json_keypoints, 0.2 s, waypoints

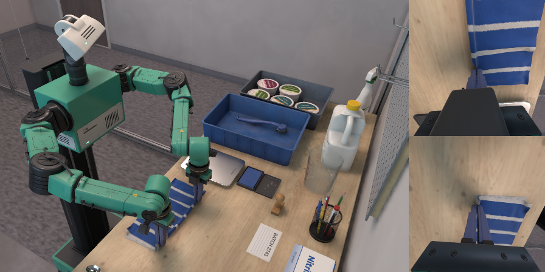R 530 -203 919, -1 0 -100, -100 0 1, 2. L 537 13 919, -1 0 -100, -100 0 1, 2. Camera 936 -700 1807, -38 71 -60, 87 49 3
{"right": {"points": [530.8, -203.0, 1038.6, 541.1, -202.9, 918.5, 519.0, -203.0, 918.7]}, "left": {"points": [538.4, 13.2, 1039.2, 526.3, 13.3, 919.3, 548.6, 13.2, 919.1]}}

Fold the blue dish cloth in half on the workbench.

{"right": {"points": [531.7, -203.2, 1037.0, 552.0, -202.9, 916.9, 510.7, -203.0, 917.0]}, "left": {"points": [538.6, 12.3, 1037.2, 516.0, 12.8, 917.3, 560.1, 12.5, 917.1]}}
